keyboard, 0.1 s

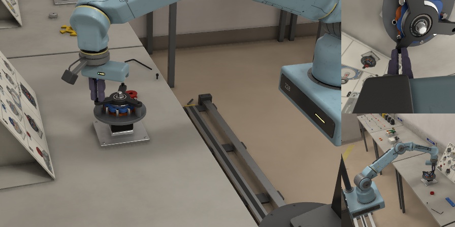R -159 627 1182, 1 100 0, 96 0 -29, 7. Base. Camera 743, 1 49 87, 100 -2 0

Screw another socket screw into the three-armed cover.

> e8 x2
